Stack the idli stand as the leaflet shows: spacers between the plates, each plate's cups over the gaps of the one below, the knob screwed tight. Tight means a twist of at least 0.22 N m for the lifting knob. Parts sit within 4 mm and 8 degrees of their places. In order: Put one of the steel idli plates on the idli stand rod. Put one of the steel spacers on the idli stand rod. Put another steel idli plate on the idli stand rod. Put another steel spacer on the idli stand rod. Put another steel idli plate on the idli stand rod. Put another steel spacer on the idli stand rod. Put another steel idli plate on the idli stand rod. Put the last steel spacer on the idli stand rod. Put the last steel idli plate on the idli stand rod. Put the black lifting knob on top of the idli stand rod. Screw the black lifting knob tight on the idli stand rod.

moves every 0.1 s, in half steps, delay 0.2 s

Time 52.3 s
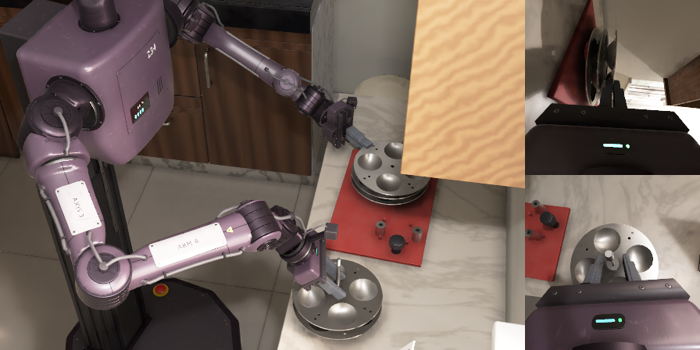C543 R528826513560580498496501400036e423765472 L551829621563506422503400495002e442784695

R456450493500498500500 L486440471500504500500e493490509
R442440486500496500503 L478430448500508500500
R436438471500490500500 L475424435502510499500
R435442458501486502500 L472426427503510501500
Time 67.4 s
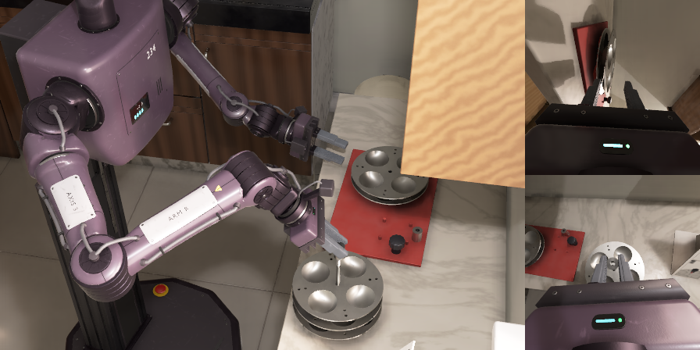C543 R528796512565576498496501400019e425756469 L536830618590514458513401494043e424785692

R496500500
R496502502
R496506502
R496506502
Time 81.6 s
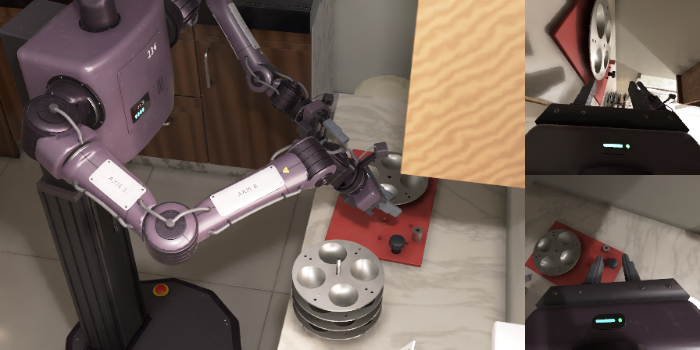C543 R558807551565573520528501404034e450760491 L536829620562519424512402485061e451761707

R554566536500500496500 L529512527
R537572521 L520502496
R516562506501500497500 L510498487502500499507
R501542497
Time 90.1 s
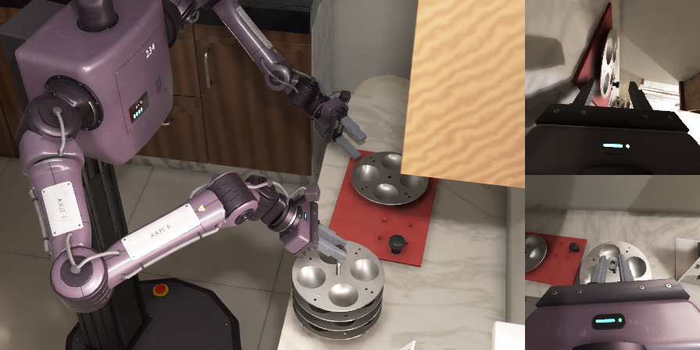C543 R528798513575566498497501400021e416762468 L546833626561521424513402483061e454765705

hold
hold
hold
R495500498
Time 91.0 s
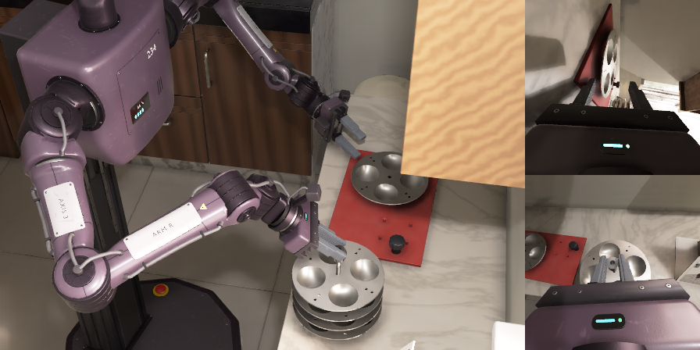C543 R528798513574567498497501400021e416762468 L546833626561521424513402483061e454764705

R497508499
R497508497
R495510498
R495510498
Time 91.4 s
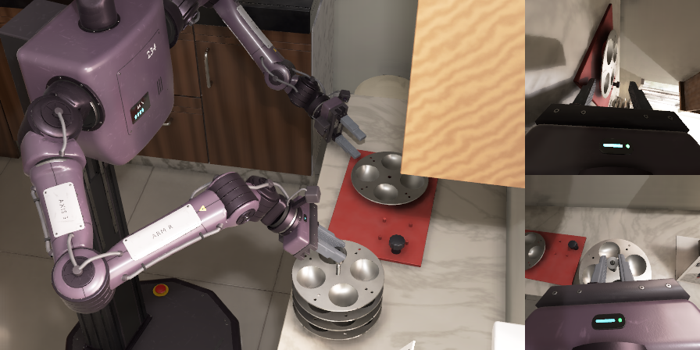C543 R527800513574567498497501400021e416762468 L546833626561521424513402483061e454764705

R495510498
R496510500
R496512500
R496512500
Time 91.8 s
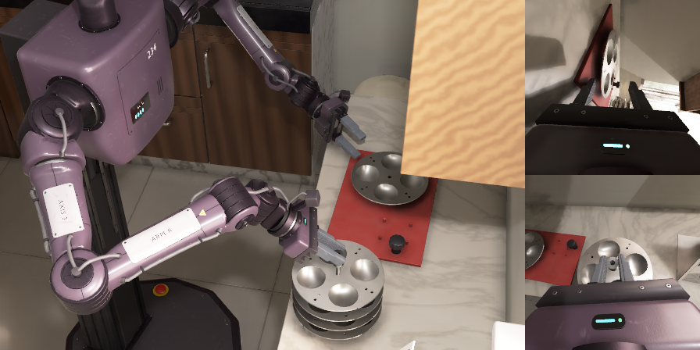C543 R527802513574567498497501400021e415763467 L546833626561521424513402483061e454764705

R495508498
hold
hold
L504498490
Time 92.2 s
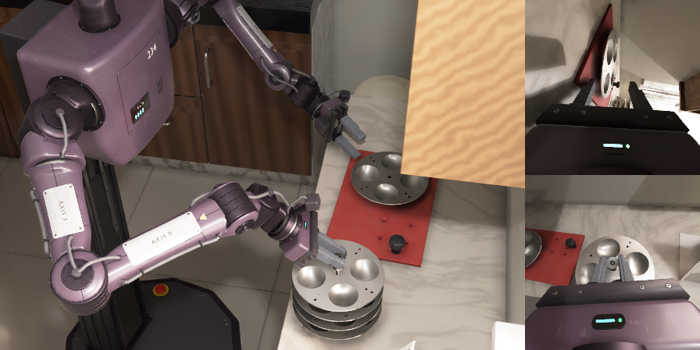C543 R528804513574567498497501400021e414764468 L546833626561521424513402483061e454764705

R495502498 L513498479
R497514499500500506500 L518498475
R497526497500500511500 L516500476
R497524497499500509500 L516500480
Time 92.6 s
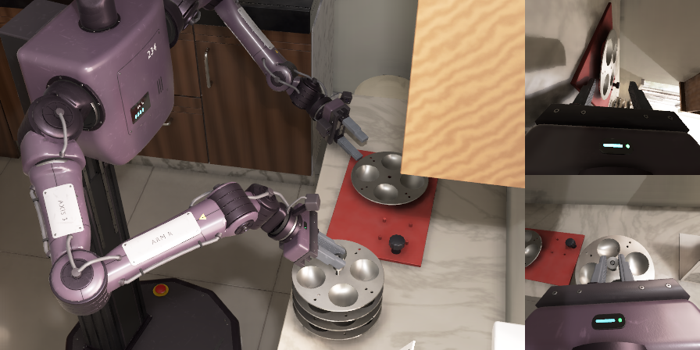C543 R528804513574567498497501400021e414764468 L547833624561521424513402483061e454766704

R497520497500502504500 L511498485
R497510497 L504496490
R497502497500500500500
hold
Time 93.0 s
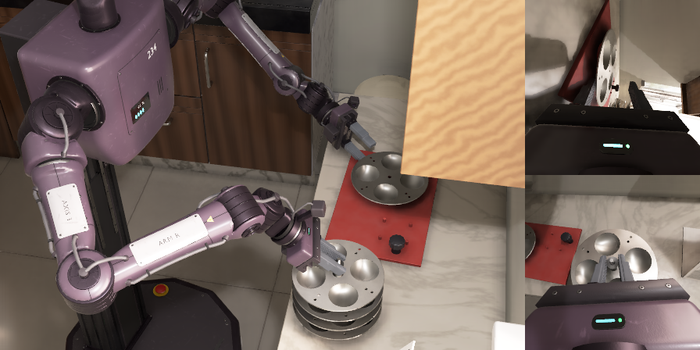C543 R528809513570571498497501400021e416765469 L551834620561521424513402483061e456770702

R497500497500500500515 L497498499500500500460
L497498499500500500460
L497498499500500500460
L497498499500500500460
L497496499500500500460
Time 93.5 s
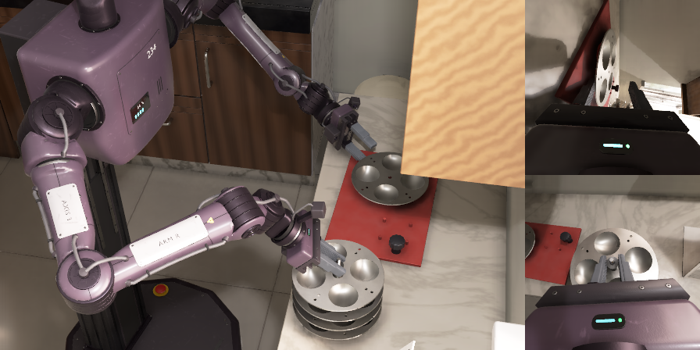C543 R528810513570571498497501400021e416765469 L552834619561521424513402483058e456770702

R498498501 L497496499500500500470
hold
R498498501
hold
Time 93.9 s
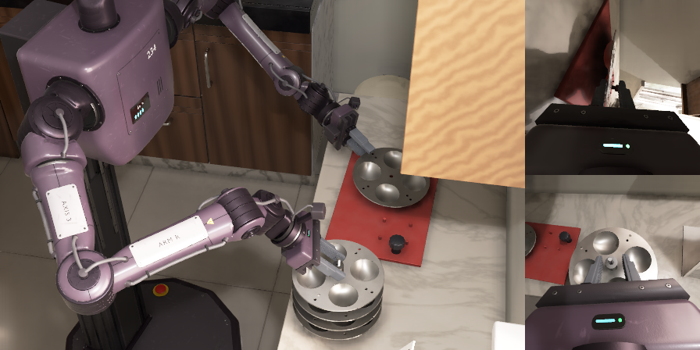C543 R528810512570571498496501400036e416765469 L552834619561521424513402483021e456770702

hold
hold
hold
L497500499500500500500
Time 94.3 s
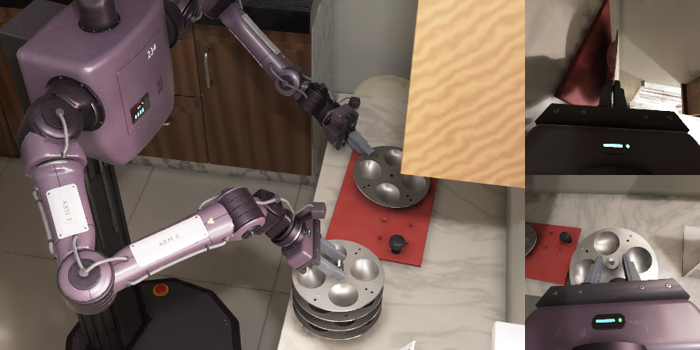C543 R528810513570571498496501400036e416765469 L552833619561521424513402483003e456770702

hold
hold
hold
hold
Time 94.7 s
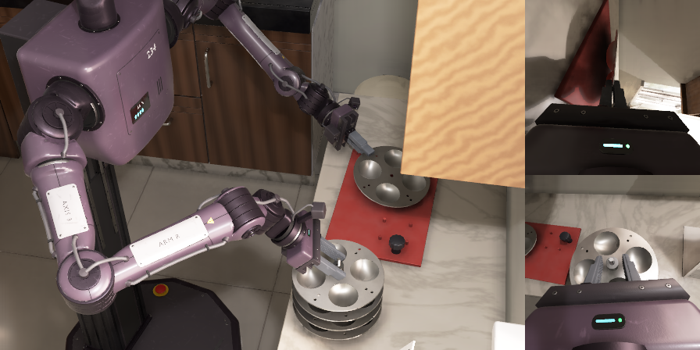C543 R528810513570571498497501400036e416765469 L552834619561521424513402484002e456771702

hold
L498500501
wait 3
R482486499 L497480499
R466470497 L498458494
R446456490499496503500 L489436474499504498500
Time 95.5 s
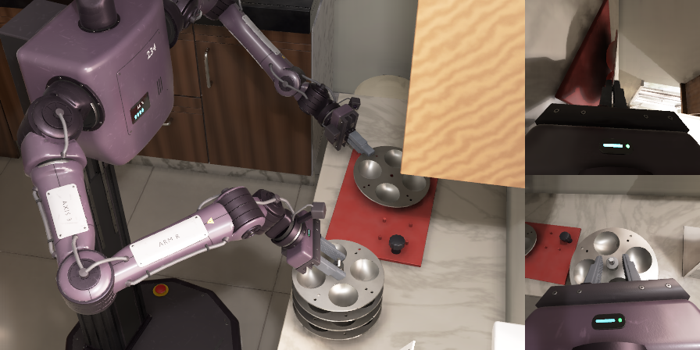C543 R528810513570571498497501400036e416765469 L552834619561520424513402484002e456771702

R429452480500492506500 L480424452499508498500
R421458462499488509500 L474418439499510498500
R421468447498482512503 L472418434497512499500
R422476439499480513500 L472420429497512499500
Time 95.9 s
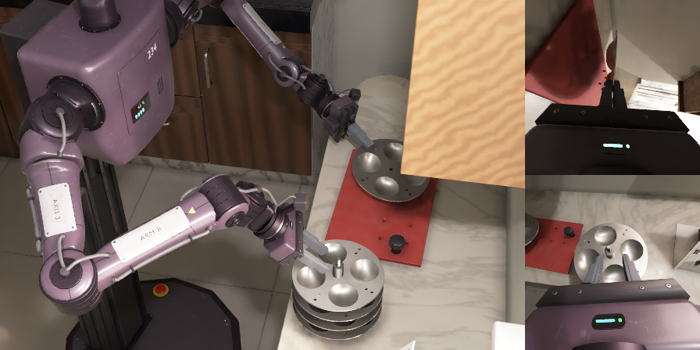C543 R517802511569573500499500400036e409760465 L550822614559522422513402483002e458762705

R427478440501480513500 L472422427499510498500
R440482450500484511500 L470430424499510498500
R455486465499490507496 L467440421499512498500
R478492483500494504500 L468450414497512499500
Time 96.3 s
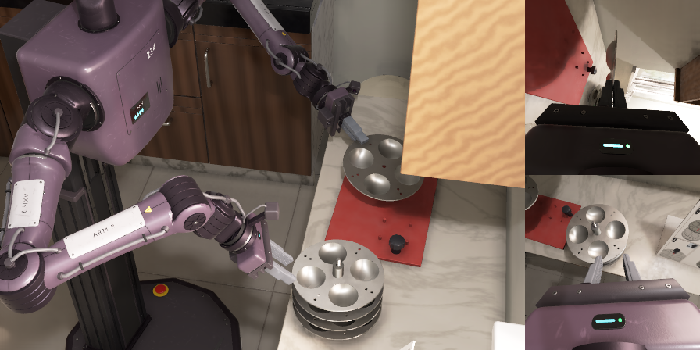C543 R501796498561578508513500401039e392750461 L544805598553521418511402482002e463754706

R493498494 L466460408498512501500
R498500501500500500506 L464470404498512501500
L461478403499512498500
L460484400499512498500
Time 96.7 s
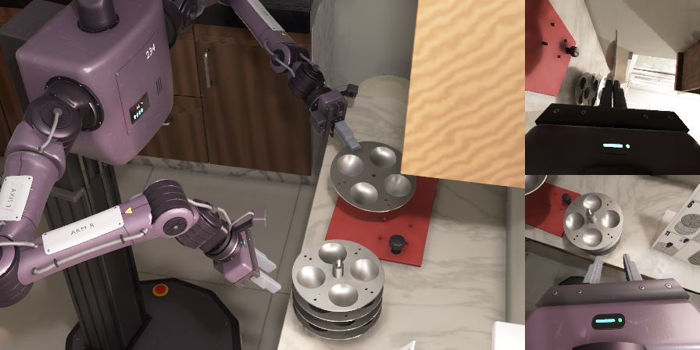C543 R495794494558581511518501402039e386747460 L537794579545521414510402481002e466763702

L459490398498510501500
L462494399498510501500
L463496403499512498500
L463496403499512498500
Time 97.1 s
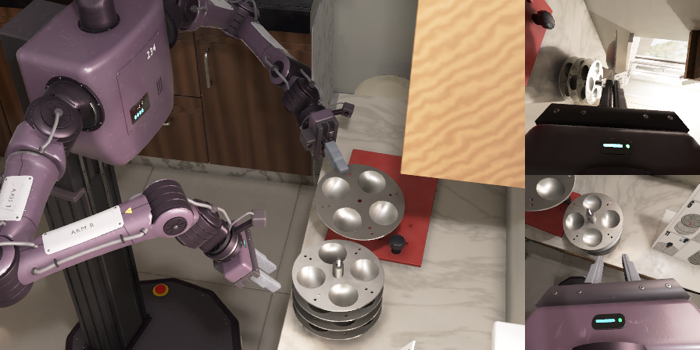C543 R495795494558581511518500402035e385747460 L529791557538521410508402480002e471781688

L466500408498510501500
L474516433498506501500
L486534462500504500500
L495534487
